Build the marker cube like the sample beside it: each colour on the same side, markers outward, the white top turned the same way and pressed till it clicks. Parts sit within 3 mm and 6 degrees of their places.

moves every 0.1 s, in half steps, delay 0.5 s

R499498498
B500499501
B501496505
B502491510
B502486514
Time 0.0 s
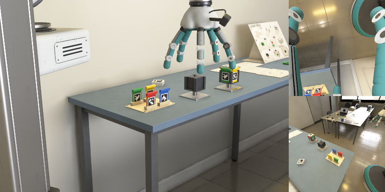C516 R534546493500600500409500541158t500410647i585472647m553573647r447573647l415472647e466413466

B503481519
R502500499 B504477524
B505472528
B506468533
B507464538
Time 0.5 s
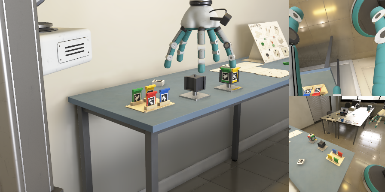C516 R536546496500600500408500539158t500410647i585472647m553573647r447573647l415472647e468413466

B508460542
B509456545
B510453549
B511449553
B512446557
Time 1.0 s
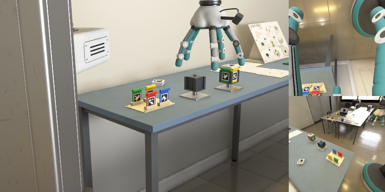C516 R544546504500600500404500529158t500410647i585472647m553573647r447573647l415472647e480413468

B513443560
B513440563
B514437566
B515435569
B516433571
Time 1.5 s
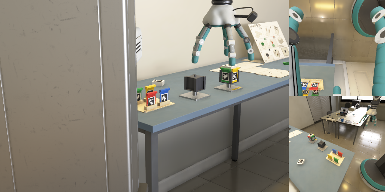C516 R556546521500600500401500510158t500410647i585472647m553573647r447573647l415472647e500413473

B516431573
B516429574
B516428576
B517427577
B518426578
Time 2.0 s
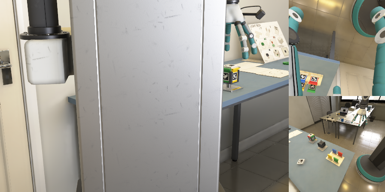C516 R565546543500600500401500488158t500410647i585472647m553573647r447573647l415472647e518413483

B518426578
B518426578
B517425579
B517425579
B517427577
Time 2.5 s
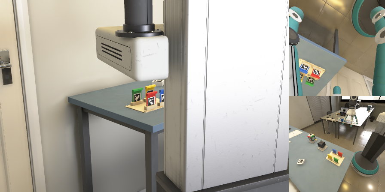C516 R569546577500600500409500458158t500410647i585472647m553573647r447573647l415472647e545413507

B517428576
B517429575
B516430574
B516432572
B515433570
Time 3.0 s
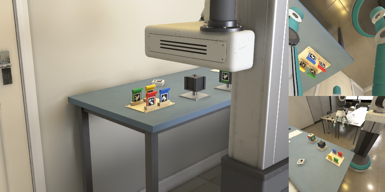C516 R564546608500600500425500434158t500410647i585472647m553573647r447573647l415472647e561413534

B515436567
B514438565
B513441562
B512444559
B511448555
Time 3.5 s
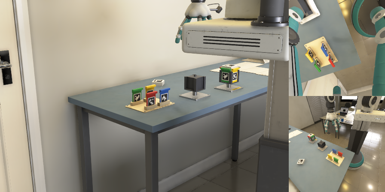C516 R552546632500600500444500417158t500410647i585472647m553573647r447573647l415472647e566413557

B510451551
B509454548
B509458544
B508462540
B506466535
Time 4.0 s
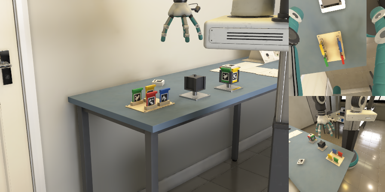C516 R535546652500600500464500407158t500410647i585472647m553573647r447573647l415472647e567413583

B505470531
B505475527
B504480522
R501498496 B503484517
B502488512
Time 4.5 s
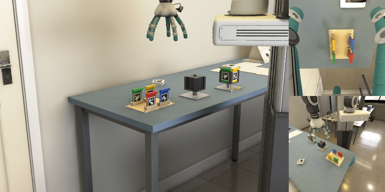C516 R520546664500600500482500402158t500410647i585472647m553573647r447573647l415472647e563413604

B501493507
hold
hold
hold
hold
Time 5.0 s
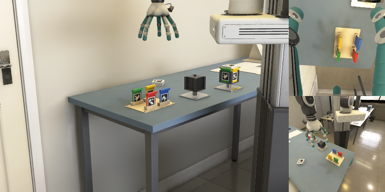C516 R513546668500600500489500401158t500410647i585472647m553573647r447573647l415472647e561413610

hold
hold
Ri505498498l495498498
Ri514496493l486496493
Ri518494490l482494490
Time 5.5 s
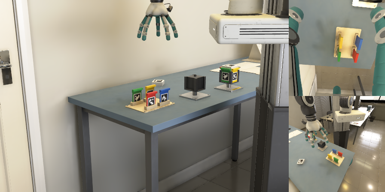C516 R513546668500600500490500401158t500410647i585472647m553573647r447573647l415472647e560413612

Ri520494486l480494486
Ri515495489l485495489
Ri510497492l490497492
hold
hold
R499500496500504500500t500502500m499498500r501498500
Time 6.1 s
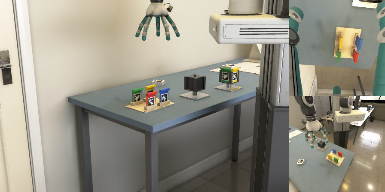C516 R513546668500600500490500401158t500410647i600467639m553573647r447573647l400467639e560413612

R495500488500512500500t500505500m497496500r503496500
R486504474500530500500t500508500m495493500r505493500
R475508457500550500500t500510500m494492500r506492500
R468512443500566500500t500510500m494492500r506492500
R464512436500576500500t500508500m494492500r506492500
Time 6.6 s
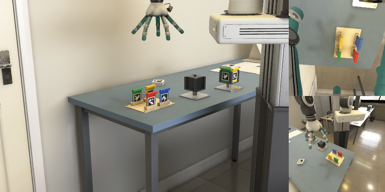C516 R513546668500600500488500401158t500411647i613463629m552572647r448572647l387463629e560413612

R467512432500580502500t500506500m494492500r506492500
R469514431500580502500t500505500m494491500r506491500
R474514430500580500500t500506500m494491500r506491500
R476514430500580500500t500507500m494491500r506491500
R480514429500580502500t500508500m493491500r507491500
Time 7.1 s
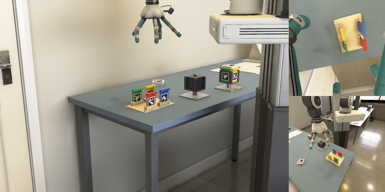C516 R505549656501600500443500418133t500425647i613463629m544560647r456560647l387463629e557413608

R482512430498580501500t500508500m493491500r507491500
R484512430498580501500t500508500m493491500r507491500
R488512431500580502500t500508500m493491500r507491500
R492514430500580500500t500508500m493490500r507491500
R494512433498578500500t500509500m493490500r507490500
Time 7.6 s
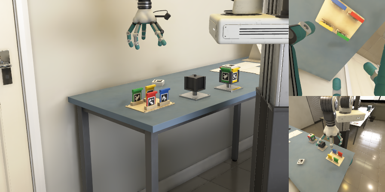C516 R498553639500600501404501470108t500434647i613463629m536548647r464548647l387463629e554413603

R496512439498570501500t500510500m497495500r503495500
R500510451500560502500t500511500m497496500r503495500
R502506467500540502500t500511500
R502502484498520500500t500506500
R501500494498508500500t500506500
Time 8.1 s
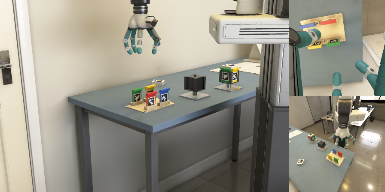C516 R494556620501600501410500543077t500447647i613463629m525535647r475535647l387463629e551413597

Rt500504499i499500501m498497499r502497499l501500501
Ri499500500m500499500r500500499l501500500
Rt500501500
Ri501500499l499500499
Ri502499498l498499498
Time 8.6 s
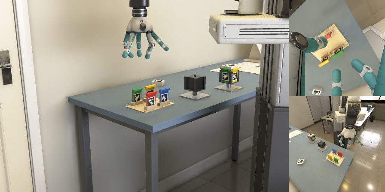C516 R493558610500600500433500574057t500462647i613463629m521529647r479529647l387463629e550413593

R503498503
R505496503i504499496l496499496
hold
hold
hold
R501504504t500504500i502499498m497497500r502498501l498499498
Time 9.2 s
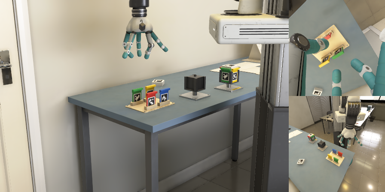C516 R493559610500600500433500574055t500465647i610464632m521528647r479529646l390464632e550413593

R502512511t500508500m495494500r504495501
R497532528t500510500m493492500r505493501
R496552544t500506500m496495500r506491500
R493568556500498500500t500506499m496495499r504495499
R491576562t500503499
R492580566t500509496i499500500m495492496r505494496l501500500
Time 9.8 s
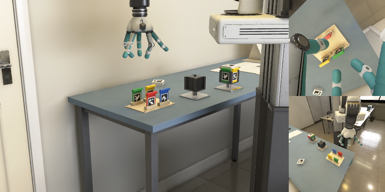C516 R494559611500600500433500574051t500467647i611464631m520527647r480528647l389464631e549413594

R492580566501498502500t500501500i502499498m499499500r501499500l498499498
R494572558t500504498i501500499m497496498r503496498l499500499
R495560548t500508496i499500501m495494496r505493496l501501501
R496538532t500498501i503499497m501501501r499501501l497499497
R500518518m503504503
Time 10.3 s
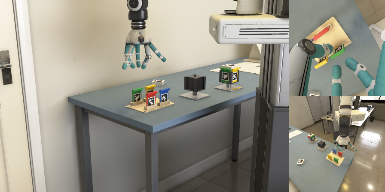C516 R492573622501600499432501574032t500477646i611464631m514519647r486520647l389464631e537422603

R501506506t500493504l496499496
Rl496499496
Ri503499497
hold
hold
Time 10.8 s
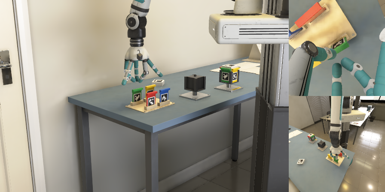C516 R490591637500600500432500573020t500482644i609464632m510514644r489515644l391465633e526436616

hold
hold
R502498499
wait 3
R500508500
R500520502t500502500m499498500r500499500l497499497
R500530502t500501499m500499499r499500500
R500532502t500507497i501500499m496495497r503496498l498499498
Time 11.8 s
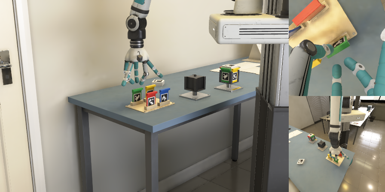C516 R490592637500600500432500573028t500477647i611464631m513518647r487518646l390465632e526436616

R502524500t500501500i502500498m499499500r501500500l497499497
R502514500t500503501m498498501r502497501
Rm499498501
R502500499t500504500i503499497m498496500r502497500
Rt500505500m497496500r503496500
Rt500505500m497496500r503496500
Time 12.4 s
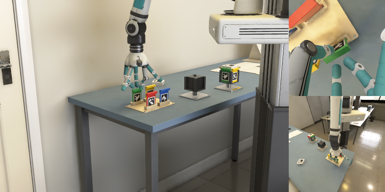C516 R489599637500600500432500573022t500482645i610464631m511515645r488516645l390464632e523442618

Rt500504500m497496500r503496500
Rt500499500m500500499r504495500
Rt500507496i502499498m496494496r504495496
R502498500t500520487i499500500m490485489r510487489l500500499
R502490500t500530478i497501503m485478483r514480482l503501502
